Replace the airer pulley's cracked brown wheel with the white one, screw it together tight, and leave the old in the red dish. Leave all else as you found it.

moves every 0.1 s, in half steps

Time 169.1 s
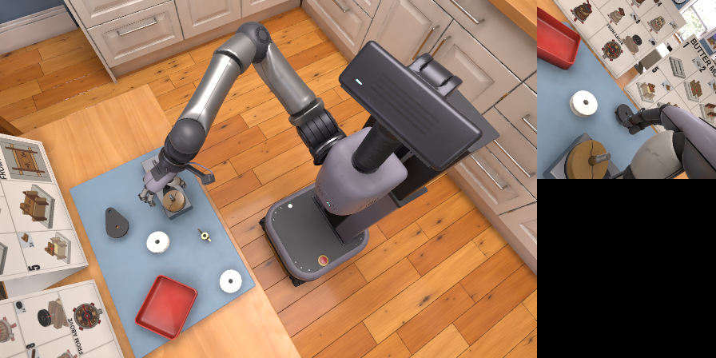C568 R444679309500600500415500448072t513497605i520581605m505582605r492533556e497635390

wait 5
R500498498
hold
R500500498
hold
hold
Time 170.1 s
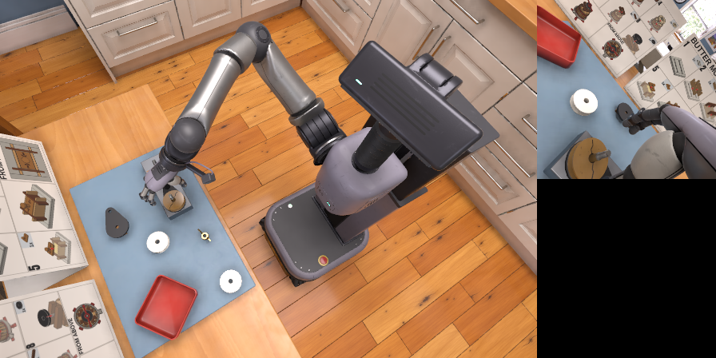C568 R445679310500600500415500448072t513497605i520581605m505582605r492533556e497635391

R502512500
R502524500
R502542500
R500552500
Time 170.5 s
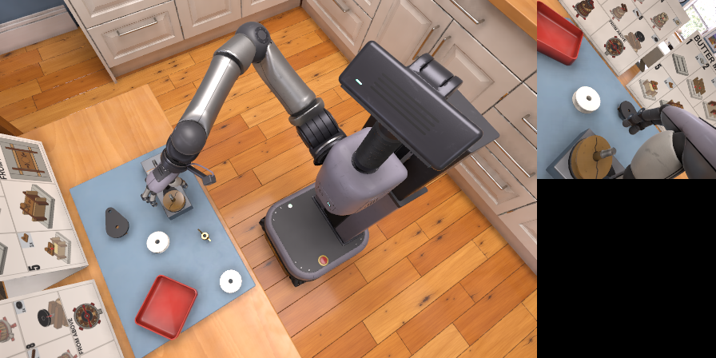C568 R445683310500600501415500448072t513497605i520581605m505582605r492533556e496636391

R502556498
R502554498
R502542498
R502532498t500504500i500496500m500496500
